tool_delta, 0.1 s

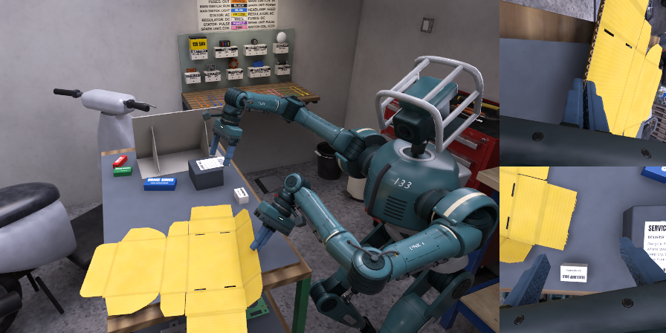R -100 562 1072, -28 94 -19, -56 0 83, 84. L 22 683 757, -56 72 -41, -75 -65 -11, 3. Base. Camera 1596, 0 49 87, 100 -1 0

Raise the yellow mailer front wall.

R500500500 L491496491508507492498
